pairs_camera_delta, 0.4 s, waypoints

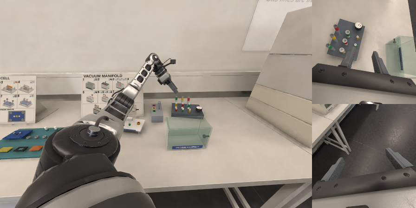R 402 229 -234, 66 42 63, 61 20 -77, 110. L 115 -85 617, 65 71 28, -10 45 -89, 45. Base. Head 57 27. Camera 408, 0 -89 -46

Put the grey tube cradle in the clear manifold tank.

R: position x=+0 y=+0 z=+0 | L: position x=-83 y=+15 z=+44 rotation rx=+0.4 ry=-6.9 rz=+1.3 | base forward=+0 left=+0 turn_left=+0.0
